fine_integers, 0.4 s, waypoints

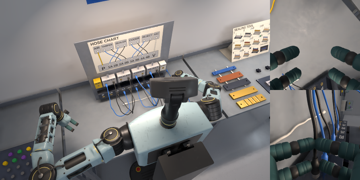R 509 -155 67, 1 93 -38, 0 38 93, 0, tips 19 -6 108, 19 6 107, -19 12 108, -19 -11 107. L 331 461 221, 9 -12 -99, 76 65 -1, 40, tips 19 28 113, 19 -28 113, -19 -28 112, -19 28 112. Base. Camera -204 205 1115, 58 -16 -80, -32 -95 -4
50880,-15450,6667,168,26008,17475,0,1875,-627,10771,1857,619,10727,-1857,1208,10821,-1857,-1143,10715,33056,46095,22119,12655,27293,-1026,4015,1860,2824,11277,1857,-2811,11266,-1857,-2795,11222,-1857,2806,11229,0,0,0

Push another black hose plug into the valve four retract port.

51224,-15522,6754,172,26005,17477,0,1895,36,10282,1857,-416,9893,-1857,8,9921,-1857,-66,9970,33054,46097,22121,12651,27292,-1034,4054,1860,2801,11201,1857,-2815,11213,-1857,-2820,11230,-1857,2845,11237,13,1,0
